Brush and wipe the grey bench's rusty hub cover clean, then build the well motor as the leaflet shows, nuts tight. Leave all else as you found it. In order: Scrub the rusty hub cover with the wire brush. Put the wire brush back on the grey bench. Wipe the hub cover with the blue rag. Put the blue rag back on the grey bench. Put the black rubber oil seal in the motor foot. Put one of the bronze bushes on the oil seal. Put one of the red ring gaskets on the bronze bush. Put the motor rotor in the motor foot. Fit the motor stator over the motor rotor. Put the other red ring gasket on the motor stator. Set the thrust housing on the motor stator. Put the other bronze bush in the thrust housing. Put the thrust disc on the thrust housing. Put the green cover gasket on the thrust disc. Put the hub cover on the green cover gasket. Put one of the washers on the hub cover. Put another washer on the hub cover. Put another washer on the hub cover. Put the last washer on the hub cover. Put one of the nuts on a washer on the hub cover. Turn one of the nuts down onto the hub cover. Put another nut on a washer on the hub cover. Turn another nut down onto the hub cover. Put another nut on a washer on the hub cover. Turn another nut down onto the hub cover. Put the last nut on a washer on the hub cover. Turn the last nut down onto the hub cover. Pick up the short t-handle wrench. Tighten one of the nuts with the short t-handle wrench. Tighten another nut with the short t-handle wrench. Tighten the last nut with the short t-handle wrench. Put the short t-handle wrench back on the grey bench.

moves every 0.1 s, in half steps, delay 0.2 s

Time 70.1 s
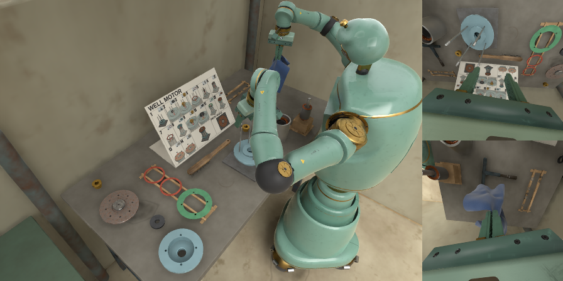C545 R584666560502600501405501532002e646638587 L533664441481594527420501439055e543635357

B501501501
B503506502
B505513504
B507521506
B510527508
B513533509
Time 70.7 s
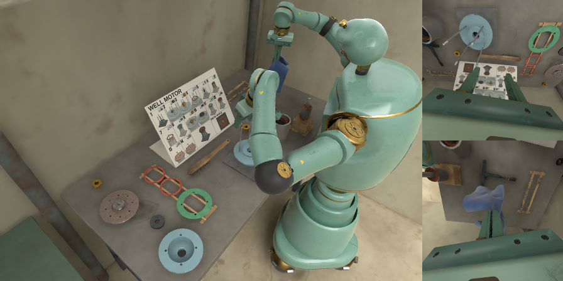C545 R580666557501600501405501531002e641638583 L530664438480594527421501439055e540635353

R500500500 B515539511
B517545513
B519551515
B521556516
B522559517
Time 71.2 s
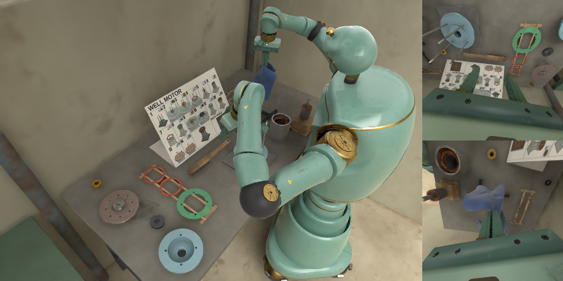C545 R560666540501600501404501527002e618638567 L515664419479594526423501436055e528635333

B524563518
B525566519
B525568519
B526570520
B526571521
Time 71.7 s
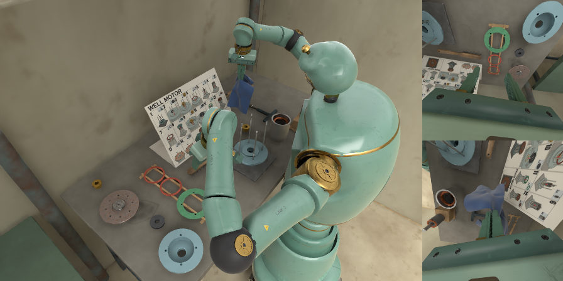C545 R529666510501600501402501521002e585638541 L492664386478594525428501431055e510635301

B526571521
B526571520
B526569519
B525567519
B524564519
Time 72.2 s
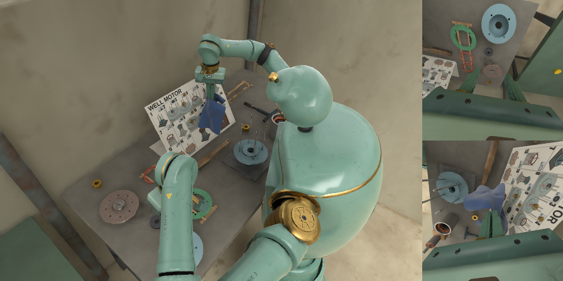C545 R496666473501600501401501514002e550638508 L469664347476594523433501426055e493635263

B523561518
B521557516
B520552515
B518548514
B516543512
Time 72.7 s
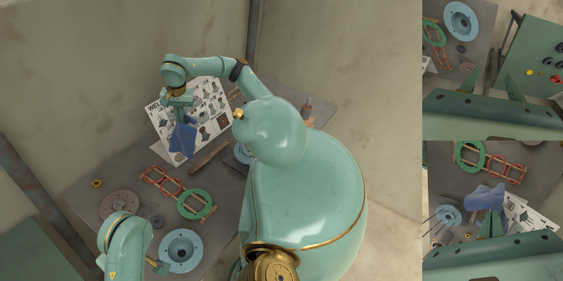C545 R470666440502600501400501508002e522638479 L450664312475594522438501422055e480635231

B514536510
B511530509
B509524507
B506517505
B504509503
